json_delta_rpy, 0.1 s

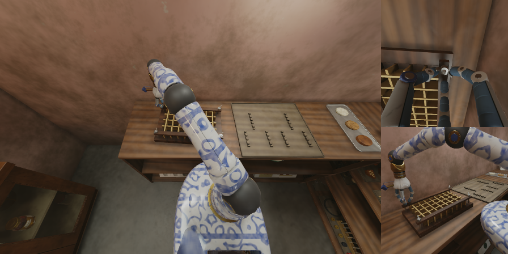R 587 320 98, 0 0 -100, 86 -50 0, 27, tips 0 -22 147, 19 11 146, -19 11 147. Base. Head 0 57. Camera 10 151 728, 54 0 -84, 0 -100 0

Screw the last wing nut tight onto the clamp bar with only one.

{"arm": {"position": {"x": -2.0, "y": 0.5, "z": 0.5}, "rotation": {"roll": 0.0, "pitch": 0.1, "yaw": -13.1}, "grip": 0.18}}
